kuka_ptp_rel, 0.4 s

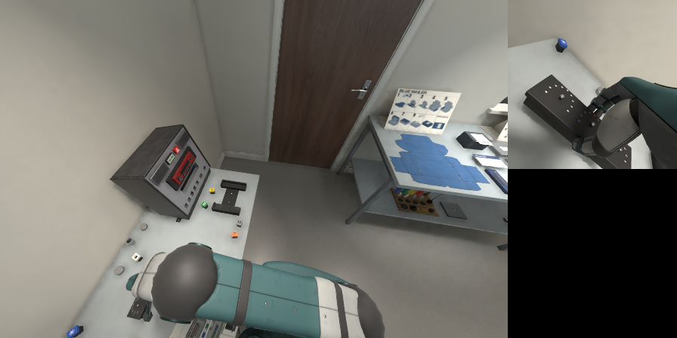R joints -98 56 97 -13 0, -38 614 89, -1 5 -100, -14 99 5, 45, tips 15 16 124, 21 75 125, 4 75 125. Torso joints 707. Base. Head 16 50. Camera 14 196 894, 61 18 -77, 28 -96 0

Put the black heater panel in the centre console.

PTP_REL {A1 -0.01, A2 -8.50, A3 4.44, A4 4.06, A5 0.01}
GRIP(29.6)
SET_thumb({thumb_x 1.0, thumb_y 1.9, thumb_z -0.9})
SET_index({index_x 0.6, index_y -2.2, index_z -0.7})
SET_middle({middle_x 0.1, middle_y -1.1, middle_z -0.1})
